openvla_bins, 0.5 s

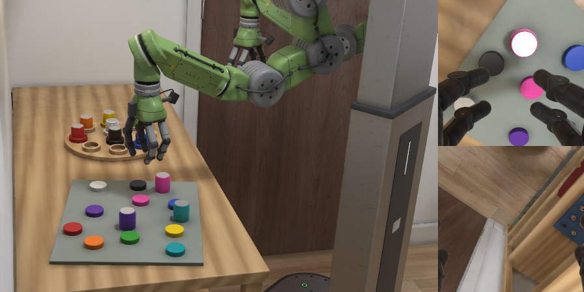R 84 -222 2256, -5 92 39, -60 28 -75, 126, tips 18 -74 147, 18 74 147, -18 74 147, -18 -74 147. L -172 16 1723, -5 92 40, 66 33 -68, 40, tips 18 28 146, 18 -28 146, -18 -28 147, -18 28 146. Base. Camera 802, 5 -92 -39

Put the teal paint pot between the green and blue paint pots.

128 128 128 128 128 128 255 128 128 128 128 128 128 128 128 128 128 128 128 181 166 58 127 126 127 81 128 128 128 128 128 128 128 128 128 128 128 128 128 128 128
